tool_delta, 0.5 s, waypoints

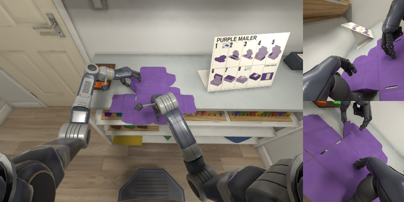R 23 595 356, 1 100 -4, -16 4 99, 96, tips 15 -12 123, 24 105 124, 6 107 125, -10 41 66, -21 39 59. L -99 555 515, 43 89 16, -83 46 -31, 48, tips 15 -15 124, 24 -77 125, 6 -78 125, -10 -40 66, -22 -39 60. Base. Head 0 55. Camera 1415, 0 82 57, 100 0 0

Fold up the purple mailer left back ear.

R500499503500500500500t500500500i500501500m500499501r500499500l501500500 L526457536485510522499t500498500i500500500m500500500r500500500l500500500 B500500500
